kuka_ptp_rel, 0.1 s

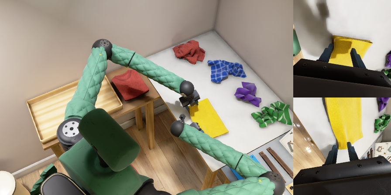R joints 71 32 -98 126 29 -106 27, 636 -59 55, 60 -28 -75, 68 -31 66, 30. L joints 89 38 -109 108 -110 61 -39, 766 92 45, 24 -11 -97, 87 -41 26, 53. Torso joints 686. Base. Camera -148 -445 1620, 40 41 -82, 67 -74 -4

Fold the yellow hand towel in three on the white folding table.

L: PTP_REL {A1 -0.05, A2 0.09, A3 -0.02, A4 0.10, A5 -0.06, A6 -0.03, A7 0.04}
L: GRIP(48.3)
